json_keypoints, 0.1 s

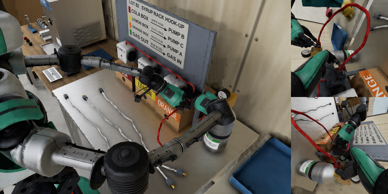R 629 -362 313, 64 1 -77, -1 100 0, 7, tips 15 31 124, 16 61 125, 6 45 62, -10 43 56, -22 42 51. L 628 -212 232, 62 -1 -78, 0 100 0, 6, tips 15 -34 124, 15 -63 125, 7 -45 62, -10 -43 56, -22 -42 51. Base. Camera 67 -695 944, 45 59 -67, 79 -61 -1
{"right": {"points": [552.3, -363.1, 405.5, 628.9, -375.5, 313.0, 628.6, -348.7, 313.1], "thumb": [15.1, 31.4, 123.6], "index": [15.8, 61.3, 124.8], "middle": [6.4, 45.1, 62.3], "ring": [-10.4, 43.2, 55.6], "little": [-22.0, 42.1, 51.1]}, "left": {"points": [553.4, -211.5, 325.5, 628.3, -199.4, 231.7, 628.2, -225.0, 231.8], "thumb": [14.7, -33.7, 123.6], "index": [15.1, -63.4, 125.2], "middle": [6.6, -45.1, 62.3], "ring": [-10.1, -43.2, 55.7], "little": [-21.9, -41.5, 51.3]}, "base": [0.0, 0.0, 0.000]}

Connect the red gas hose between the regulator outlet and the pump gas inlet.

{"right": {"points": [554.7, -362.1, 404.6, 631.3, -371.2, 312.1, 631.1, -351.2, 312.1], "thumb": [21.8, 71.4, 102.5], "index": [23.6, 23.4, 102.7], "middle": [6.4, 44.6, 62.6], "ring": [-10.2, 42.7, 55.8], "little": [-21.4, 41.3, 51.3]}, "left": {"points": [555.2, -211.8, 325.8, 630.3, -202.5, 232.1, 630.2, -222.5, 232.2], "thumb": [20.9, -73.6, 101.6], "index": [24.5, -21.1, 101.2], "middle": [6.6, -45.1, 62.2], "ring": [-10.4, -42.7, 55.8], "little": [-21.4, -40.7, 51.5]}, "base": [-0.1, 0.0, 0.000]}
